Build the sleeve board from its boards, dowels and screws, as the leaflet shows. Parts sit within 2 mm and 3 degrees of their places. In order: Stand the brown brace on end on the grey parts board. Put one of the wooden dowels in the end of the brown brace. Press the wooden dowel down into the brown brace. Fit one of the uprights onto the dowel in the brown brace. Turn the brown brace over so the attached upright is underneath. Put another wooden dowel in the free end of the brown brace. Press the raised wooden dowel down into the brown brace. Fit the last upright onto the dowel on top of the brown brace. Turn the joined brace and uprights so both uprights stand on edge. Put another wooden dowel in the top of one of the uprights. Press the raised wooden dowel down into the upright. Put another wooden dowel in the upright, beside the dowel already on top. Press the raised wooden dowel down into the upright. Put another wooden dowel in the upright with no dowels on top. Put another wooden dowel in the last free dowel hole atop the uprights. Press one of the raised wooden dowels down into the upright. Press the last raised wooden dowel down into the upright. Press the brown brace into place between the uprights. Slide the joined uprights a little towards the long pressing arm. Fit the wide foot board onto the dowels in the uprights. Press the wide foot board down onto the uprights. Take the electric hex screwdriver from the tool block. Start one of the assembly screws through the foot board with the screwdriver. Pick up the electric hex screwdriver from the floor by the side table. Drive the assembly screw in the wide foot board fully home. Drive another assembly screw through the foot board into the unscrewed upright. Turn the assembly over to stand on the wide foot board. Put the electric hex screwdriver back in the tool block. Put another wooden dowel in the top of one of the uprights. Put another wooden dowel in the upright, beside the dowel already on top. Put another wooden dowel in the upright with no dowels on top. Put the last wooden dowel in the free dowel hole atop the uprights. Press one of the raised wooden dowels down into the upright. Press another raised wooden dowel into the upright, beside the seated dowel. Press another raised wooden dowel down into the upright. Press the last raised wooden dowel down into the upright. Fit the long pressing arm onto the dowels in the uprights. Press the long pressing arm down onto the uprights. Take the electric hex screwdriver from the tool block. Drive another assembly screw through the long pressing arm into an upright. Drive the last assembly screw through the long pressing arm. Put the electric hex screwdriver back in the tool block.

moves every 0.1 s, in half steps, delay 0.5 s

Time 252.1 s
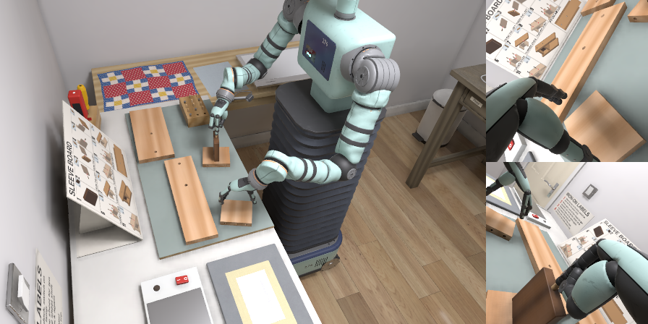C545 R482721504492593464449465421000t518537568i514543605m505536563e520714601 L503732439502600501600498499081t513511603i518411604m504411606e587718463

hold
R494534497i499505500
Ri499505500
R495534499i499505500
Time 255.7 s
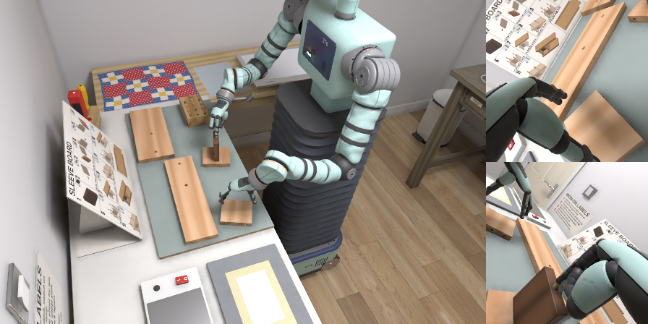C545 R482722504492593463449465421000t518537568i514544606m505536563e520714602 L503732439502600501600498499081t513511603i518411604m504411606e587718463

Ri500500499
Ri500500499
Ri500500499
Ri500500499
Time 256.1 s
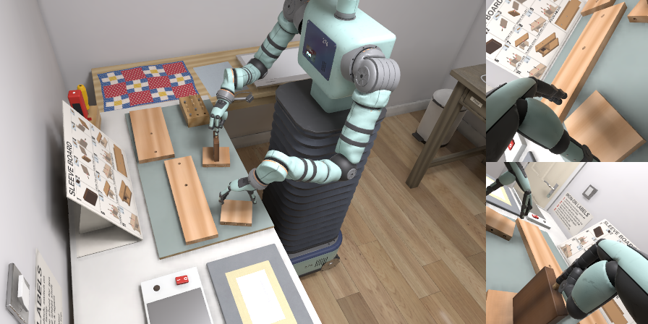C545 R482722504492593463449465421000t518537568i514544606m505536563e520714602 L503732439502600501600498499081t513511603i518411604m504411606e587718463

Ri500500499
Ri500499499
Ri500499499
Ri500499499
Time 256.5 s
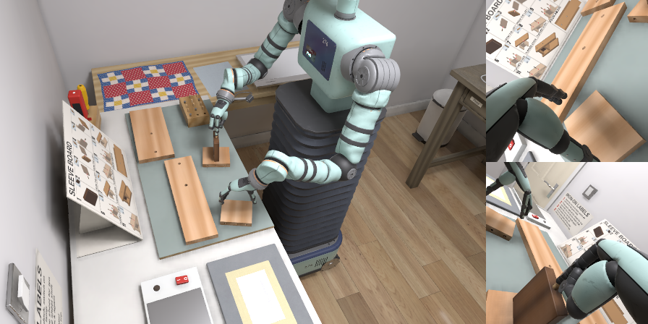C545 R482722504492593463449464421000t518537568i514544606m505536563e520714602 L503732439502600501600498499081t513511603i518411604m504411606e587718463

R493538500i500499499
R495532499i500499499
R495520499i500499499
R495506499i500499499
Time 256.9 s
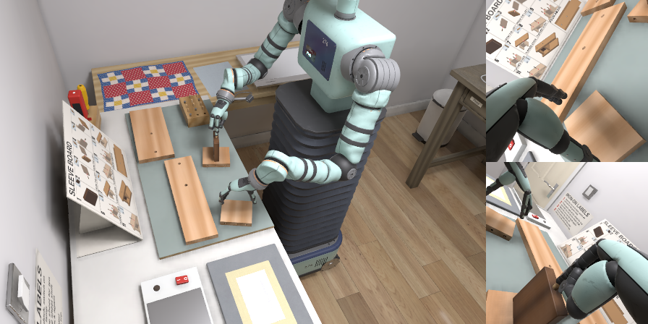C545 R482722504492593463449465421000t518537568i514543605m505536563e520714602 L503732439502600501600498499081t513511603i518411604m504411606e587718463

R496490500i500500499
R498476501
R500466507
R500464516i500501500
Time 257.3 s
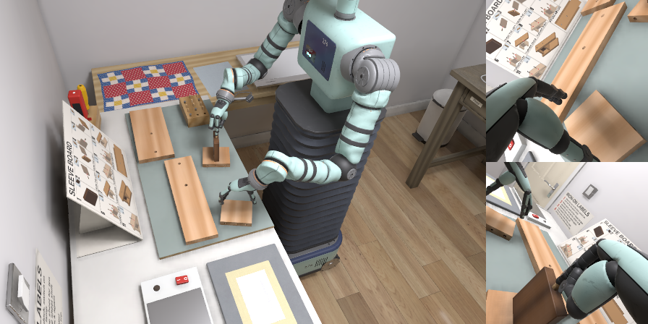C545 R482721504493593465449466421000t518537568i514542605m505536563e520714601 L503733439502600501600498499081t513511603i518411604m504411606e587718463

R497468523
R495472524i500501500
R495478519i500501500
R494486513i500501500
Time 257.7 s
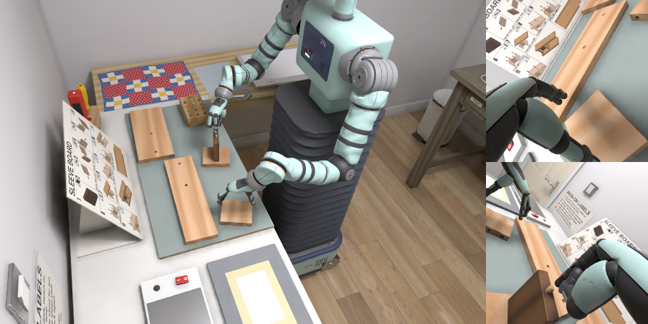C545 R481717504493594466449467421000t518537568i515540604m505536563e518713600 L502733439502600501600498499081t513511603i518411604m504411606e587718463

R497492506i500501500
Ri499500500
Ri499500500
R504498502i500501501
